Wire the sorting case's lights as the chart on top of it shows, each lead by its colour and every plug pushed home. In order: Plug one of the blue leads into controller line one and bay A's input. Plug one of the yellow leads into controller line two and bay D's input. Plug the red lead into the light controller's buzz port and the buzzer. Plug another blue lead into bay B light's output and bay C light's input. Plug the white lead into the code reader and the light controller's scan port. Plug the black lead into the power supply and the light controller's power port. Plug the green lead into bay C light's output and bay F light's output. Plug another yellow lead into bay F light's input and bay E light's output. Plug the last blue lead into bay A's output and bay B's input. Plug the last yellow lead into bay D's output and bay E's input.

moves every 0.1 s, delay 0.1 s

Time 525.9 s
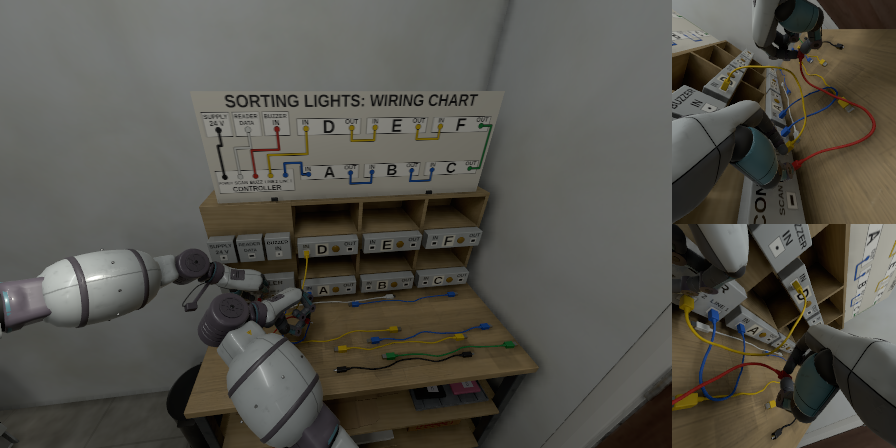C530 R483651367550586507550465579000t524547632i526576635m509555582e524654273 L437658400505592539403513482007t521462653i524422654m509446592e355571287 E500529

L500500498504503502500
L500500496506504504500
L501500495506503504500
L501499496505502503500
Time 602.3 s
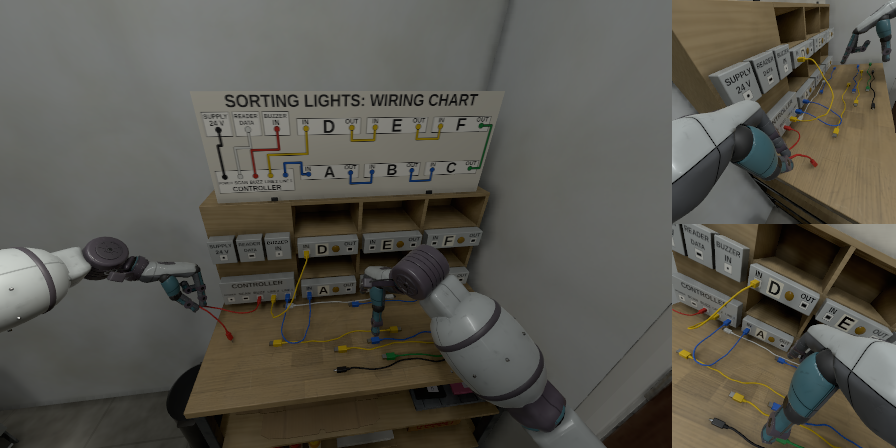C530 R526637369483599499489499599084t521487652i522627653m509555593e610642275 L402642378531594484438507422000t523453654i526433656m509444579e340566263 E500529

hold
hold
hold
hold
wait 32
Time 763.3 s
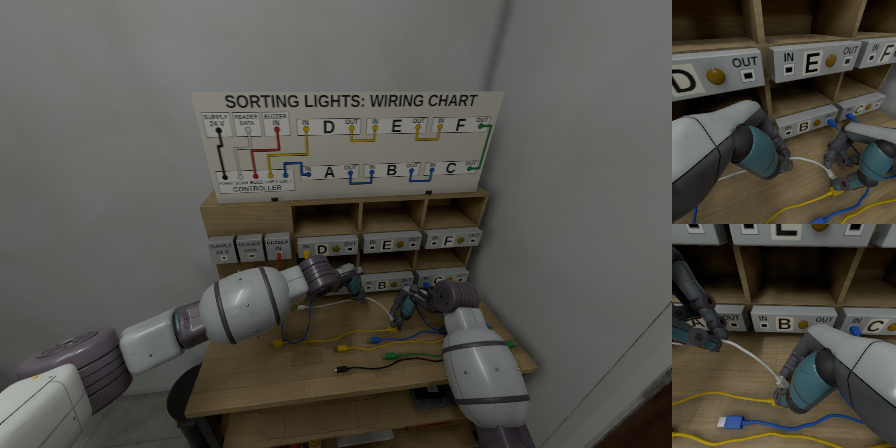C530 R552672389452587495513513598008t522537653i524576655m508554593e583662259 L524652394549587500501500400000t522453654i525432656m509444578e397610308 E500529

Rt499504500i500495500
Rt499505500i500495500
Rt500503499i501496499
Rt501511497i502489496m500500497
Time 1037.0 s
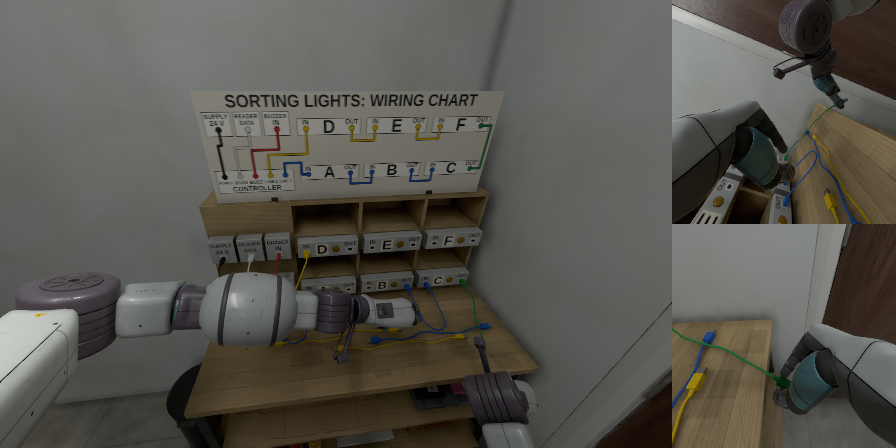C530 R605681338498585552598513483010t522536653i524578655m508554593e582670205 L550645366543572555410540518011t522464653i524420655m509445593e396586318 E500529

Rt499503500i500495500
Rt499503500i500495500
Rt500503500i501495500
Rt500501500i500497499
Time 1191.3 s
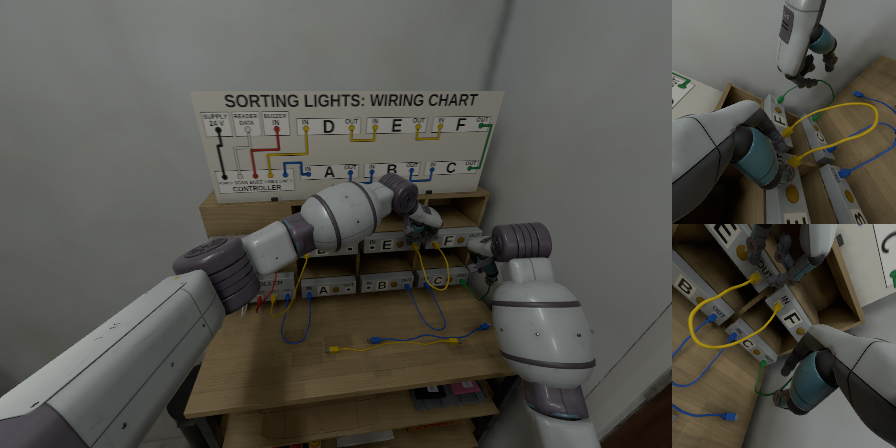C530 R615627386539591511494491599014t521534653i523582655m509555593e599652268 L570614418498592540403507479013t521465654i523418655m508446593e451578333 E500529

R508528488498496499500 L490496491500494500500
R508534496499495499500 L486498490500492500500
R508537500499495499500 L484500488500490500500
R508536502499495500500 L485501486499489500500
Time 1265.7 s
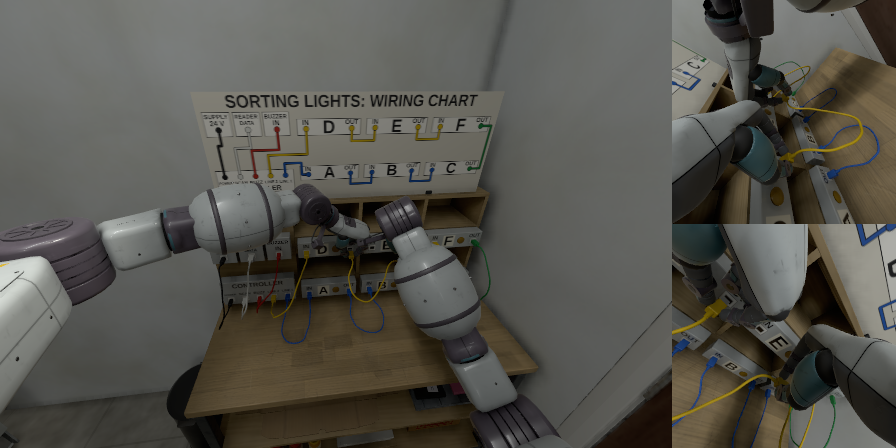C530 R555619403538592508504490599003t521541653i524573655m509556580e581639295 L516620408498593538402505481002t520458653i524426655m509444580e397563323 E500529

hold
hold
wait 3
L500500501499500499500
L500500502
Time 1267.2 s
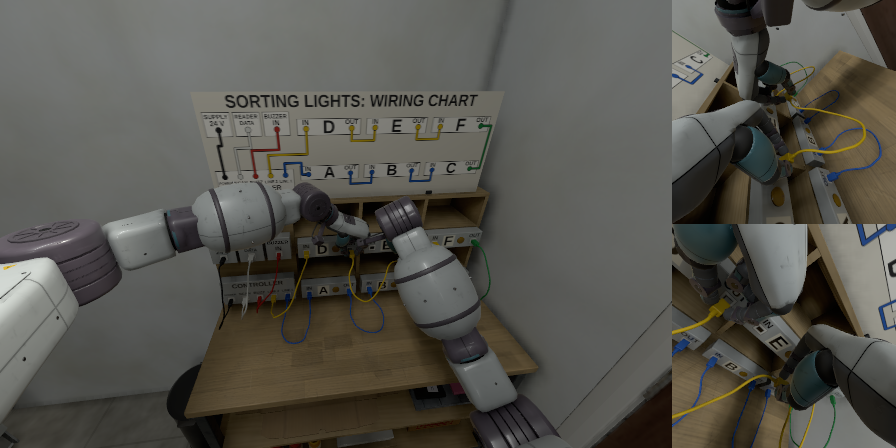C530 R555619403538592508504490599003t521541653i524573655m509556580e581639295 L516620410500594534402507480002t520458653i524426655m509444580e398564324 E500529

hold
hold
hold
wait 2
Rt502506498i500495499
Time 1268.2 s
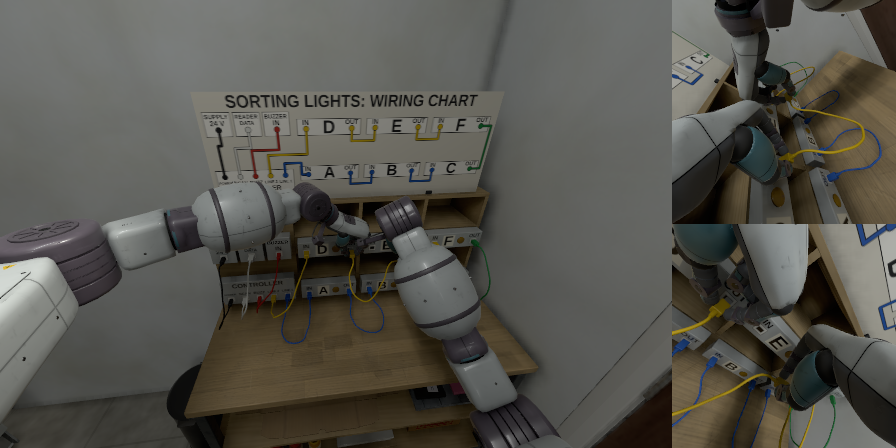C530 R555619403538592508504490599003t522542653i524574655m509556579e581639295 L516620410500594534402507480002t520458653i524426655m509444580e398564324 E500529

hold
hold
hold
hold
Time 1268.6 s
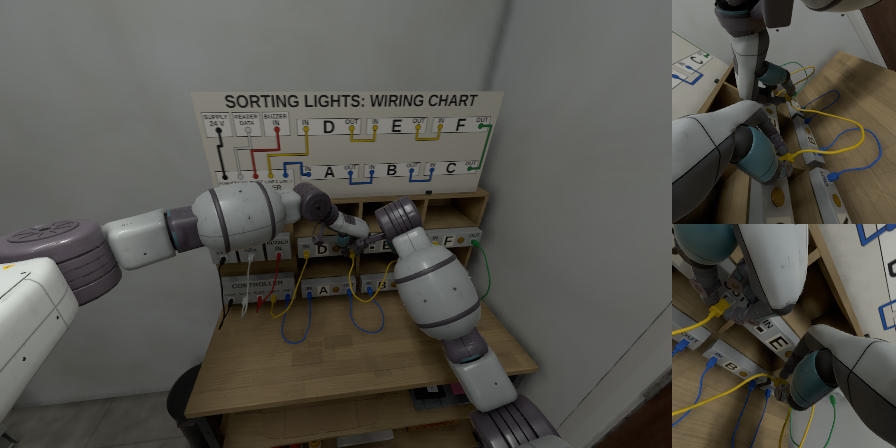C530 R555619403538592508504490599003t522542653i524574655m509556579e581639295 L516620410500594534402507480002t520458653i524426655m509444580e398564324 E500529

hold
hold
hold
hold
hold
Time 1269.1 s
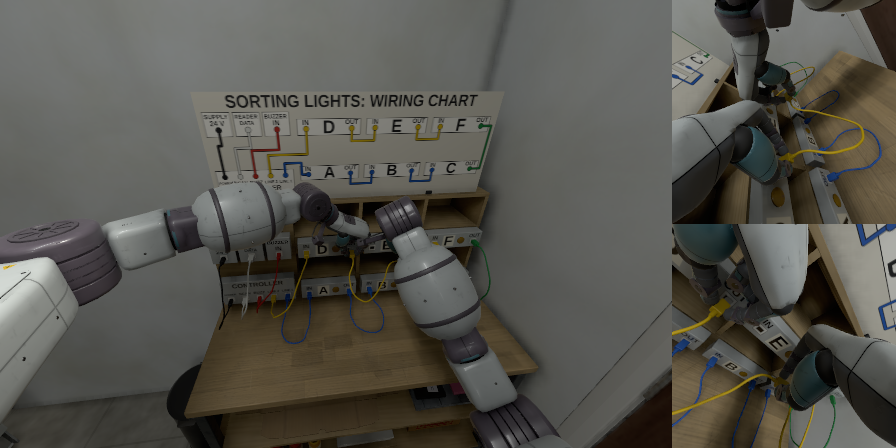C530 R555619403538592508504490599003t522542653i524574655m509556579e581639295 L516620410500594534402507480002t520458653i524426655m509444580e398564324 E500529

hold
hold
hold
hold
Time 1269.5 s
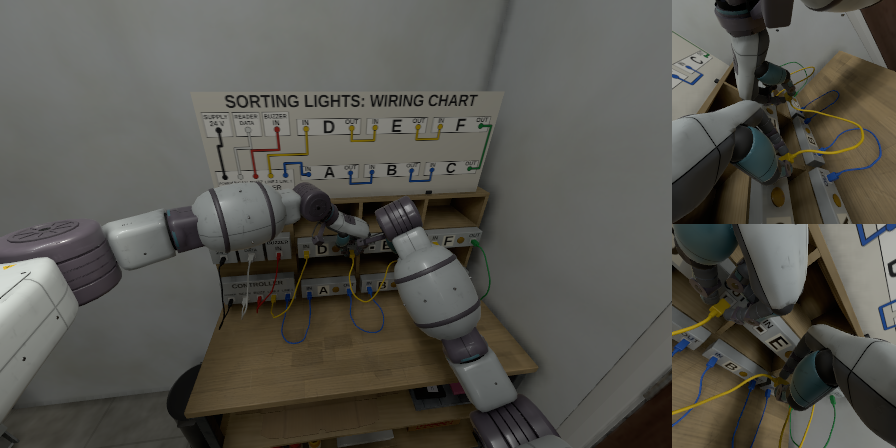C530 R555619403538592508504490599003t522542653i524574655m509556579e581639295 L516620410500594534402507480002t520458653i524426655m509444580e398564324 E500529

hold
hold
hold
hold
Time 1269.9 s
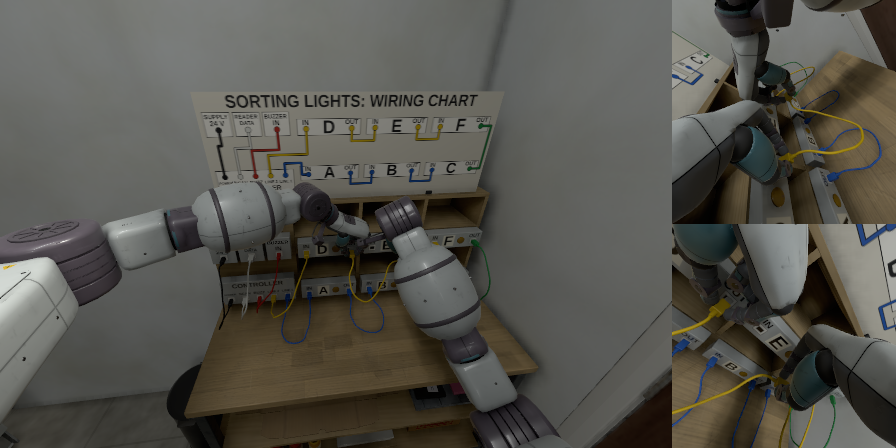C530 R555619403538592508504490599003t522542653i524574655m509556579e581639295 L516620410500594534402507480002t520458653i524426655m509444580e398564324 E500529

Rt500505499i501494498
hold
hold
hold
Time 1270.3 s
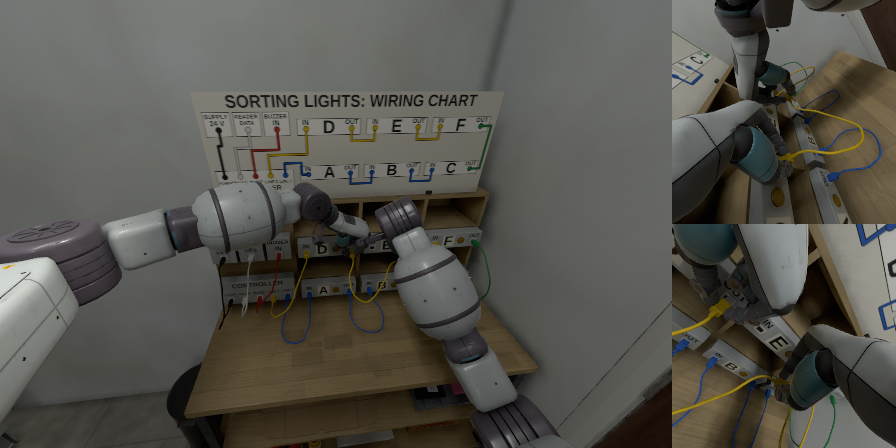C530 R555619403538592508504490599003t521541653i524573655m509556580e581639295 L516620410500594534402507480002t520458653i524426655m509444580e398564324 E500529

hold
hold
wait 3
L500500500499500500500i501508497
L500500500498499499500t501492498m500500499
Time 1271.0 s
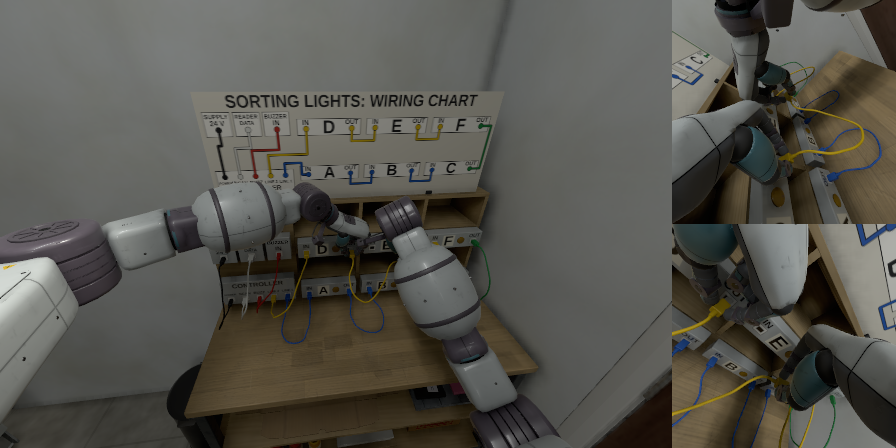C530 R555619403538592508504490599003t521541653i524573655m509556580e581639295 L516620410500594534402507480002t520458653i524426655m509444580e398564324 E500529

L500500500498499499500
L500501500498499500500
L500501500497499500500t502492498
L500500500497498499500
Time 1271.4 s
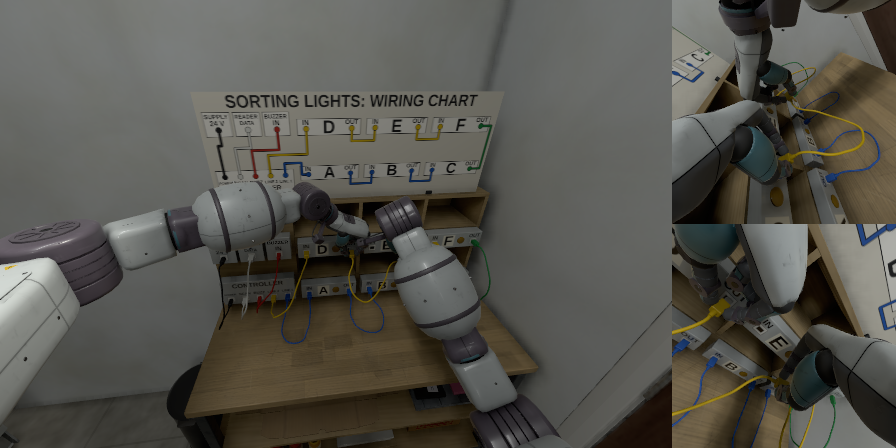C530 R555619403538592508504490599003t521541653i524573655m509556580e581639295 L516620410500595531403507478002t519458653i524427654m509444579e399564324 E500529

L499500500498498499500
hold
L499499500499500500500
hold
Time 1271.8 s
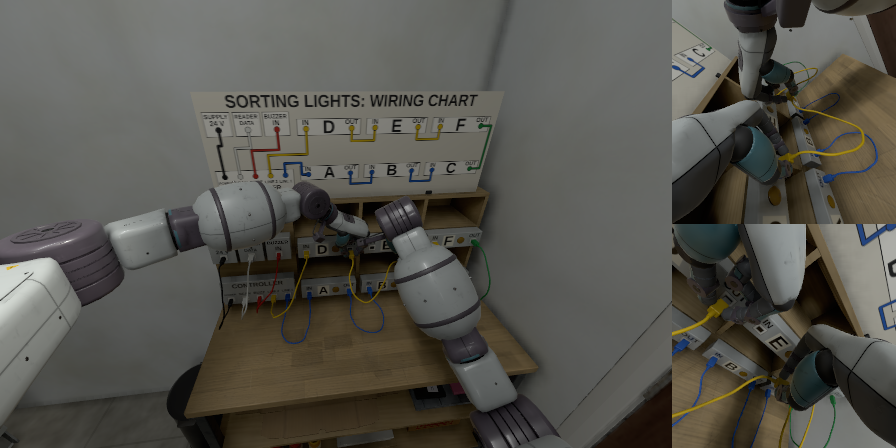C530 R555619403538592508504490599003t521541653i524573655m509556580e581639295 L516620409500596528403507476002t520458653i524427654m509444579e399565324 E500529

hold
hold
hold
hold
hold
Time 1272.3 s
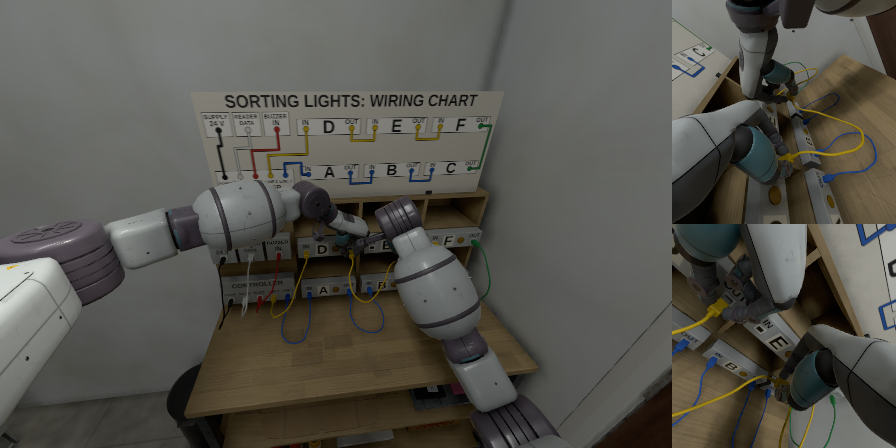C530 R555619403538592508504490599003t521541653i524573655m509556580e581639295 L516620410500596527403507476002t520458653i524427654m509444579e399565324 E500529

L500501501
L500501502e501497501
hold
L500499502
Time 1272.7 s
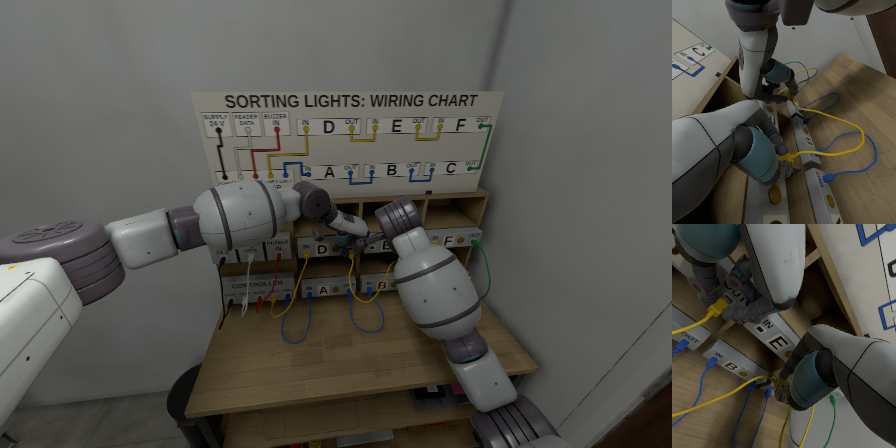C530 R555619403538592508504490599003t521541653i524573655m509556580e581639295 L516620410500596527403507476002t520458653i524427654m509444579e399564324 E500529

L500500502
L500500503
hold
L500500502
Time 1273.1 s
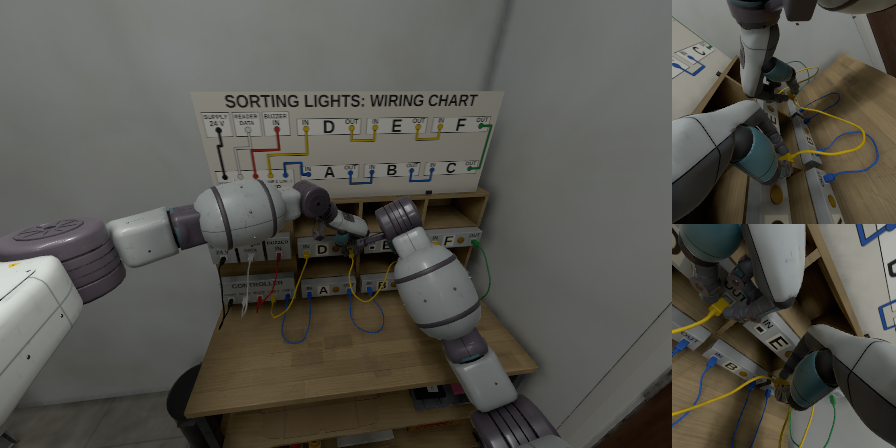C530 R555619403538592508504490599003t521541653i524573655m509556580e581639295 L516620411500596527403507476002t520458653i524427654m509444579e400564325 E500529

L500500502
L500500502
Lt501490497i502509497
Lt501488497i502511497
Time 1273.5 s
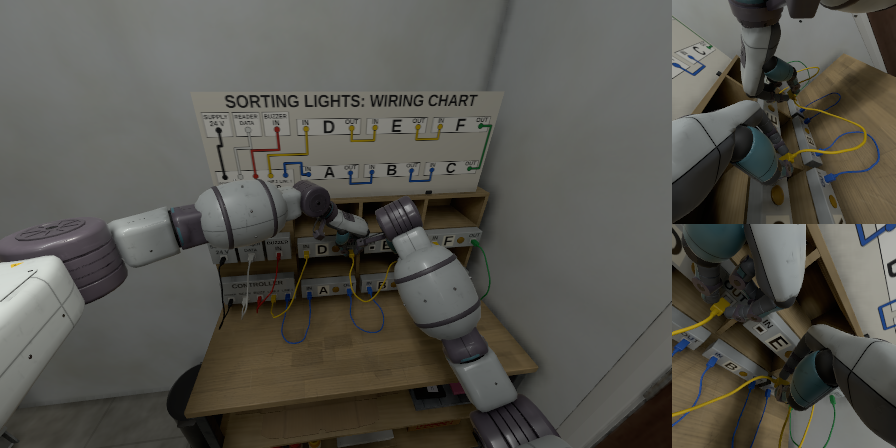C530 R555619403538592508504490599003t521541653i524573655m509556580e581639295 L516620411500596527403507476002t520458653i524427654m509444579e400564325 E500529

Lt501486496i502512496
Lt501484495i502514495
Lt501483495i502516495
Lt501482494i502516494
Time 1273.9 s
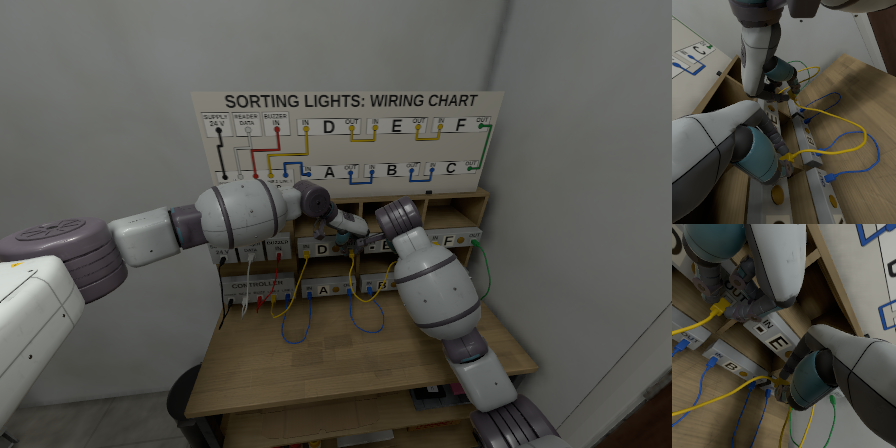C530 R555619403538592508504490599003t521541653i524573655m509556580e581639295 L516620411500596527403507476002t520458653i525427654m509444579e400564325 E500529

Lt502482494
hold
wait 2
L500500502
L499500503
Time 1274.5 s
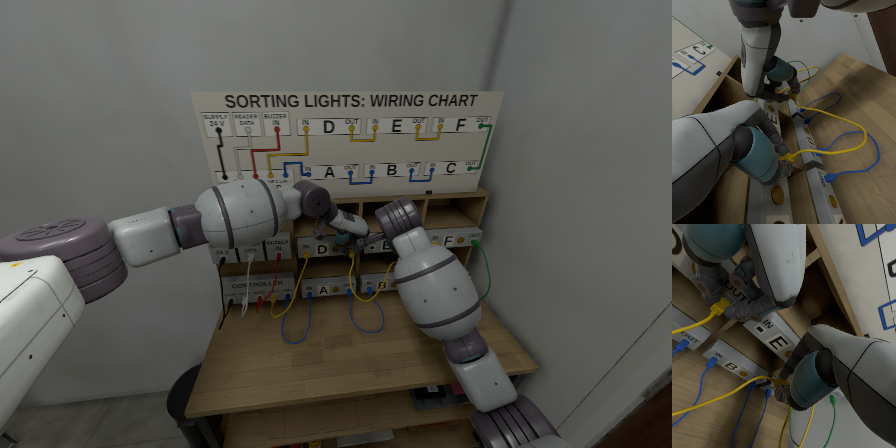C530 R555619403538592508504490599003t521541653i524573655m509556580e581639295 L516620411500596527403507476001t520457653i524427654m509444579e400564325 E500529

L499500503
L499500503
L499500504
hold
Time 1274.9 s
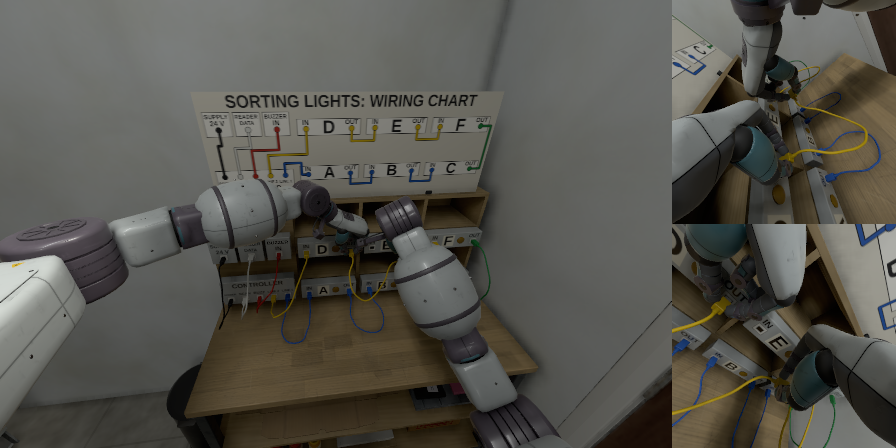C530 R555619403538592508504490599003t521541653i524573655m509556580e581639295 L516620412500596527403507476001t520457653i524427654m509444579e401564325 E500529

L499500503
hold
hold
hold
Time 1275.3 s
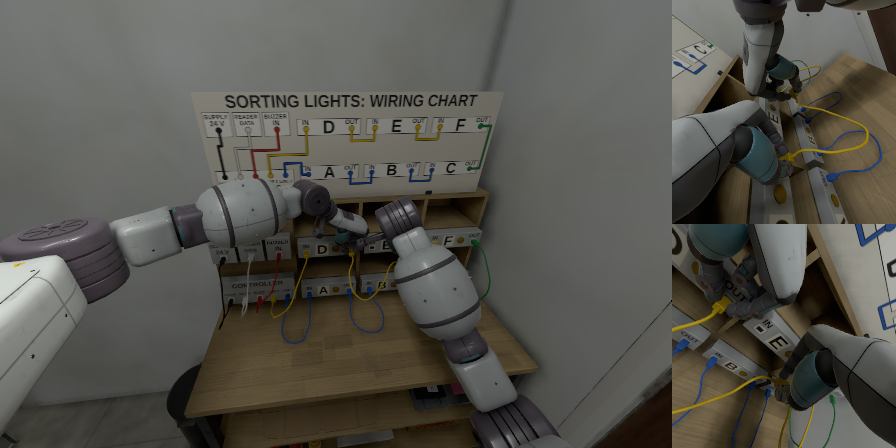C530 R555619403538592508504490599003t521541653i524573655m509556580e581639296 L516619413500596527403507477001t520457653i524427654m509444579e401564325 E500529

hold
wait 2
L498501503
L498502504t502474491i504524491
L498502505t503469488i505528488
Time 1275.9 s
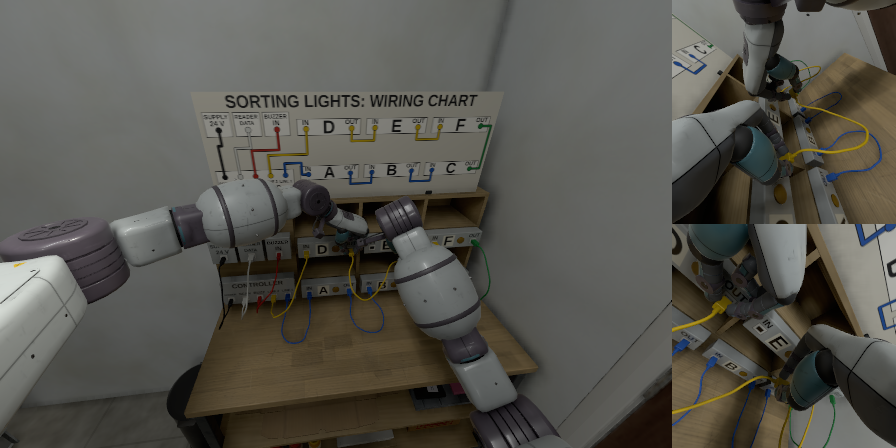C530 R555619403538592508504490599003t521541653i524573655m509556580e581639296 L516620413500596527403507477001t521457653i524427654m509444579e401564325 E500529

L499502506500499500500
L498502506i505528487
L498503506
L498503507
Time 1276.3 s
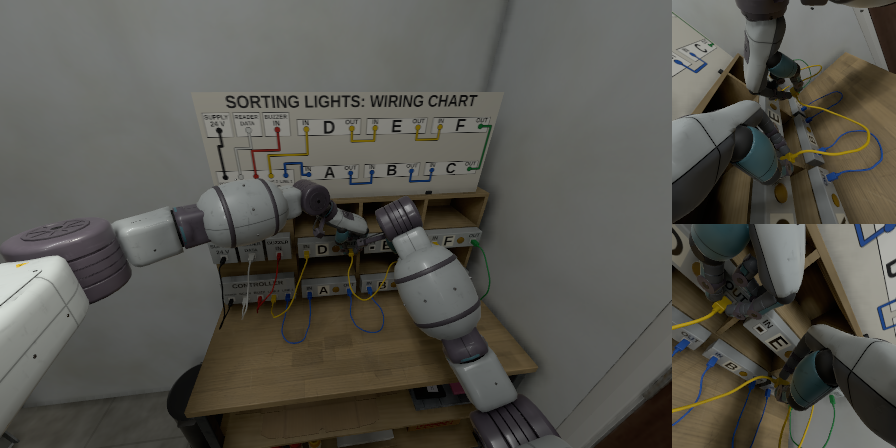C530 R555619403538592508504490599003t521541653i524573655m509556580e581639296 L516620414500596527403507476001t521458653i527429654m509444579e402565326 E500529

L499503507
hold
hold
hold
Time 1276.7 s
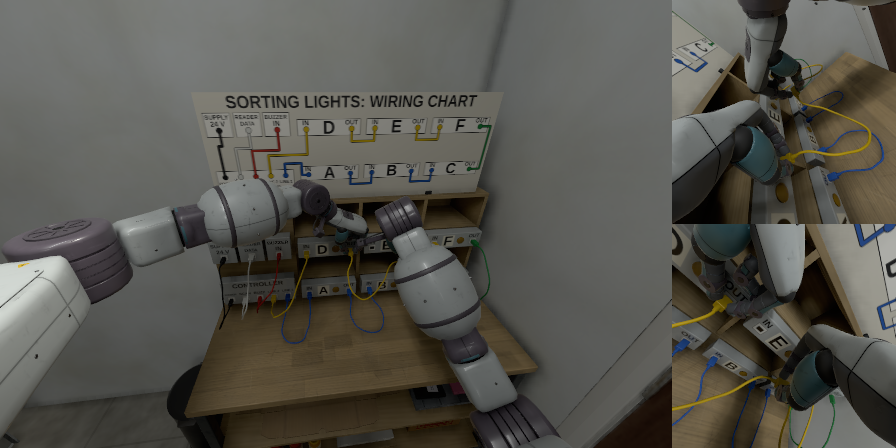C530 R555619403538592508504490599003t521541653i524573655m509556580e581639296 L516620414500596527403507476001t521458653i526429654m509444579e402565326 E500529

hold
L498504505
L498504506
L498504507
L498504508
L498505508
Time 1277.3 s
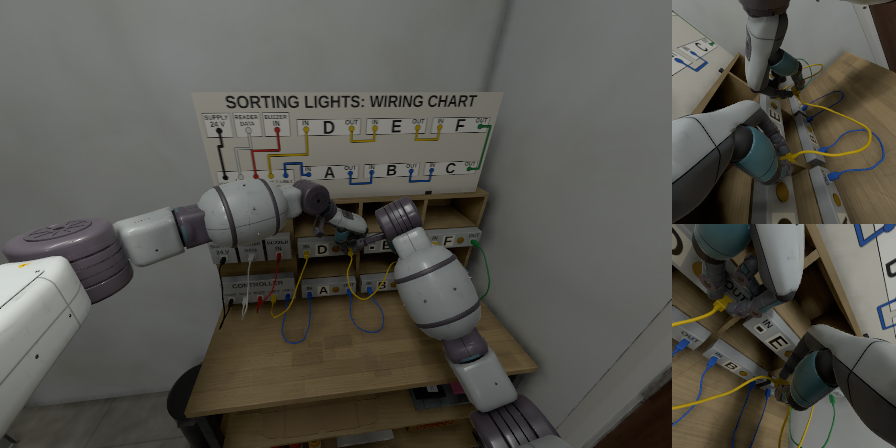C530 R555619403538592508504490599003t521541653i524573655m509556580e581639296 L516620415500596527403507476001t521458653i526429654m509444579e402565326 E500529

hold
L498506509
Lt504468487i503527488
L497506510
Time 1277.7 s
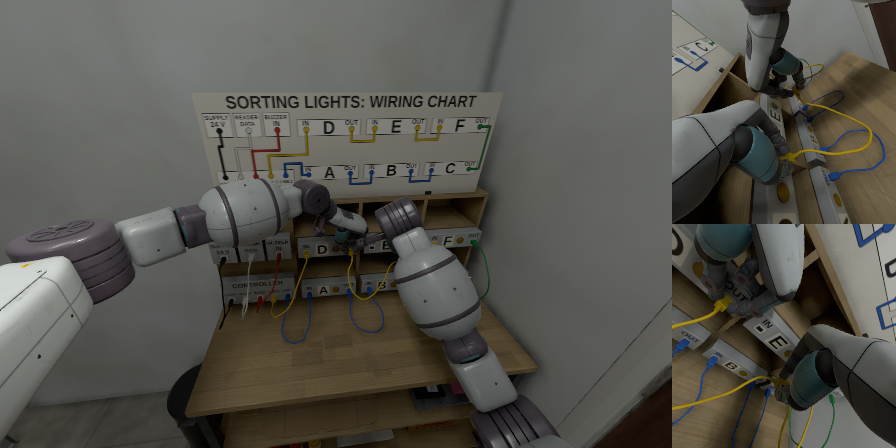C530 R555619403538592508504489599003t521541653i524573655m509556580e581640296 L516620416500596527403507476001t522458653i526429654m509444579e403565327 E500529

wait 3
L497507510
L497507511
hold
hold
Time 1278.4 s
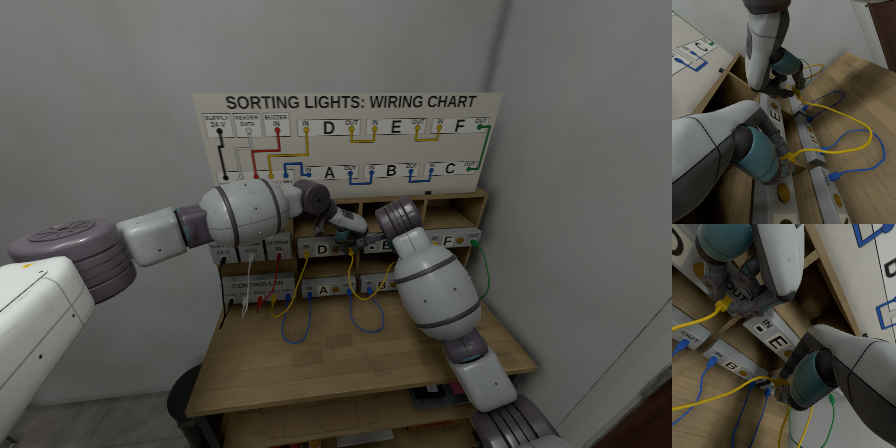C530 R555619403538592508504489599003t521541653i524573655m509556580e581640297 L516620416500596527403507476001t523458653i525429654m509444579e403565327 E500529

hold
L497507510
L497506509
L498505507
L498504506
L499503505
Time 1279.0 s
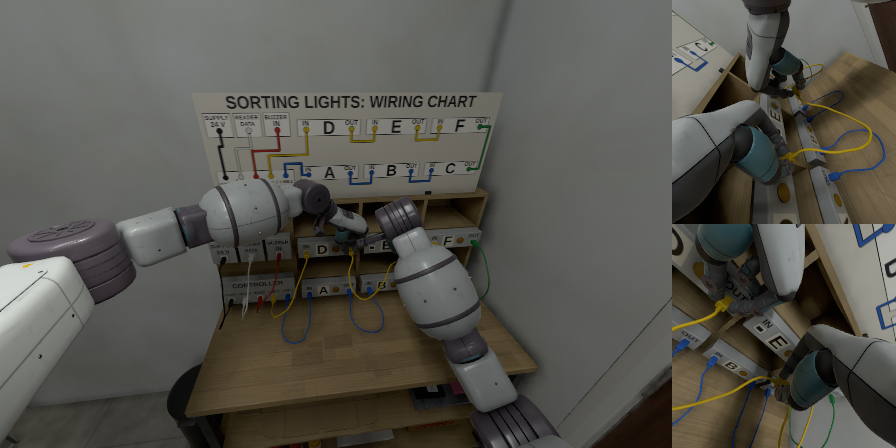C530 R555619403538592508504489599003t521541653i524573655m509556580e581639296 L516620415500596527403507476001t522458653i525429654m509444579e403565327 E500529

L499502503
L500501502
L500501502
hold
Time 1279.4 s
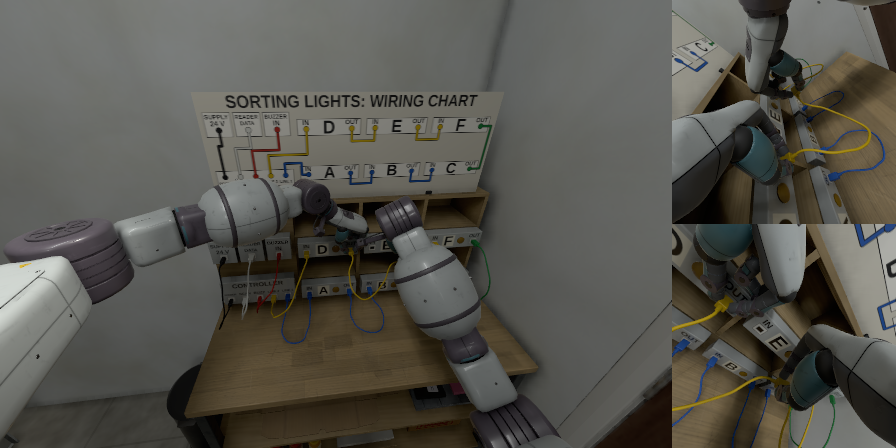C530 R555619403538592508504490599003t521541653i524573655m509556580e581639296 L516619414500596527403507476001t522458653i525428654m509444579e402565326 E500529

L500501502
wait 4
L500501501
L500501500
hold
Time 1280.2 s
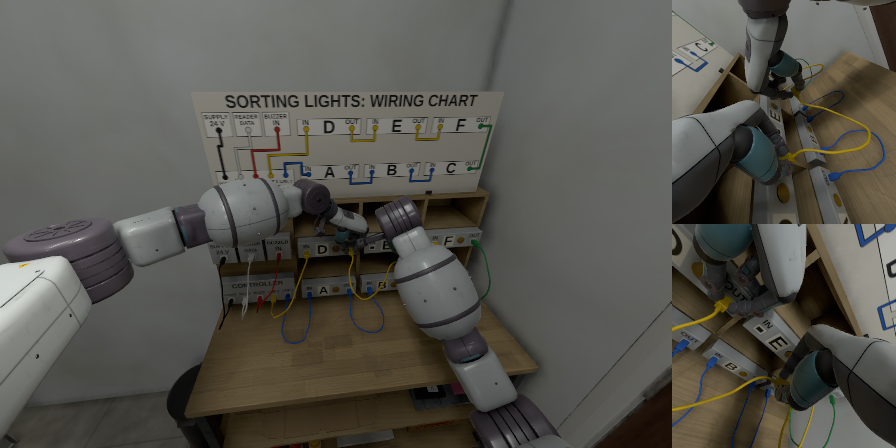C530 R555619403538592508504490599003t521541653i524573655m509556580e581639295 L516619414500596527403507476001t521458653i525428654m509444579e402565326 E500529

L500501499
hold
Lt505471489i504525489m500500499
Lt504478492i503519493
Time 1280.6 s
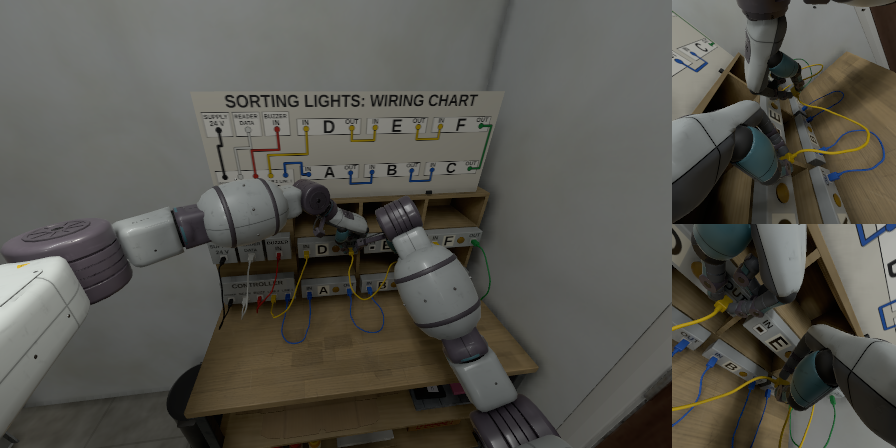C530 R555619403538592508504490599003t521541653i524573655m509556580e581639295 L516619414500596527403507476001t520457653i524428654m509444579e402565325 E500529

Lt504485495i502512496m500499498
Lm500500499
Lt504485496
Lt502492498i501506498m500500501
Lt500499500i500501500
Lt500501500i500499500
hold
Rt502506499
Lt501501500i500499500
